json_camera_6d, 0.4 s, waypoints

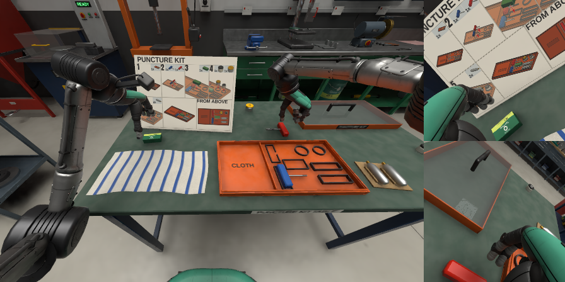R 316 -91 574, -1 73 69, 100 4 -3, 39, tips 15 20 124, 24 74 126, 6 74 125, -10 40 66, -21 39 59. L -218 -58 465, 0 72 69, 0 69 -72, 96, tips 15 12 123, 21 -106 124, 4 -106 125, -13 -107 122, -28 -104 102. Base. Head 0 34. Camera 1262, 0 -72 -69
{"right": {"position": [0.316, -0.091, 0.574], "rotation": [0.044, -0.686, 0.726, 0.999, 0.035, -0.028], "gripper": 0.039, "thumb": [0.015, 0.020, 0.124], "index": [0.024, 0.074, 0.126], "middle": [0.006, 0.074, 0.125], "ring": [-0.010, 0.040, 0.066], "little": [-0.021, 0.039, 0.059]}, "left": {"position": [-0.218, -0.058, 0.465], "rotation": [1.000, 0.001, 0.000, -0.001, 0.693, -0.721], "gripper": 0.096, "thumb": [0.015, 0.012, 0.123], "index": [0.021, -0.106, 0.124], "middle": [0.004, -0.106, 0.125], "ring": [-0.013, -0.107, 0.122], "little": [-0.028, -0.104, 0.102]}, "base": [0.000, 0.000, 0.000], "head": [0.001, 0.600]}

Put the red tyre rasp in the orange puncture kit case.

{"right": {"position": [0.316, -0.049, 0.615], "rotation": [0.020, -0.693, 0.720, 1.000, 0.012, -0.016], "gripper": 0.040, "thumb": [0.015, 0.019, 0.124], "index": [0.024, 0.073, 0.125], "middle": [0.006, 0.074, 0.125], "ring": [-0.010, 0.040, 0.065], "little": [-0.021, 0.039, 0.060]}, "left": {"position": [-0.218, -0.058, 0.464], "rotation": [1.000, 0.001, -0.001, -0.001, 0.694, -0.720], "gripper": 0.096, "thumb": [0.015, 0.012, 0.123], "index": [0.021, -0.106, 0.124], "middle": [0.004, -0.106, 0.125], "ring": [-0.013, -0.107, 0.122], "little": [-0.028, -0.104, 0.102]}, "base": [0.000, 0.000, 0.000], "head": [0.001, 0.598]}
